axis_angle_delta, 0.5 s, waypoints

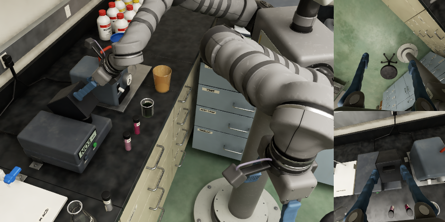R 718 -43 236, 61 -33 -72, -48 -88 0, 68. L 351 531 366, 0 0 -100, 0 -100 0, 124. Camera 579 767 890, -12 -70 -70, -99 17 1

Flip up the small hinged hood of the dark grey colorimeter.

right position: 1.2 -0.5 -1.2; rotation: 0.63 -0.70 0.33 0.1
